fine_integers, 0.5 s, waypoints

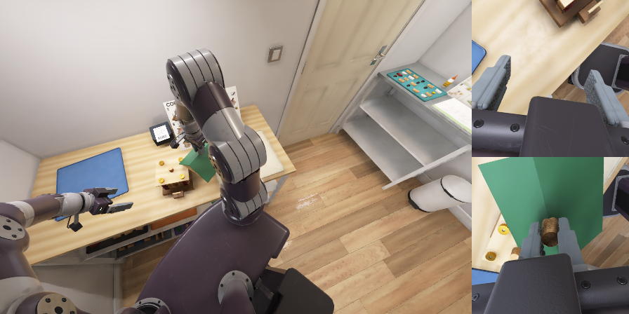R 375 -293 251, -1 -1 -100, -100 -4 1, 21. L 491 61 209, 2 -48 -88, -100 -4 0, 94. Base. Head -52 59. Camera -16 -55 891, 32 -41 -85, -79 -61 0
37488,-29350,25108,22606,-21619,67,2142,49075,6099,20938,19812,-19103,5032,9380,0,0,0,-9154,10215

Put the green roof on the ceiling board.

45173,-19658,26108,27880,-14436,-77,0,49100,6105,20918,19811,-19101,5032,9380,-9,-30,10,-9148,10214
